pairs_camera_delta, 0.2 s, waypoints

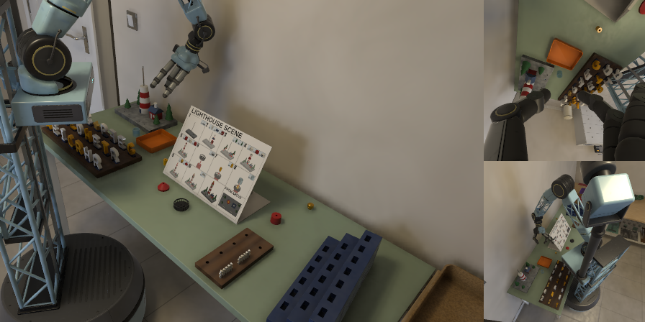R -285 -323 1659, -50 66 56, -34 44 -83, 50, tips 0 -38 176, 30 123 158, 0 36 178, -30 124 157. Base. Camera 951, 8 -84 -54

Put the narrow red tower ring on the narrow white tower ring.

position x=+36 y=+19 z=-53 rotation rx=-0.3 ry=-4.2 rz=-2.8 grip=+1 thumb thumb_x=+0 thumb_y=+0 thumb_z=+0 index index_x=+0 index_y=+2 index_z=-2 middle middle_x=+0 middle_y=+1 middle_z=+0 ring ring_x=+0 ring_y=+0 ring_z=+1 | base forward=+0 left=+0 turn_left=+0.0
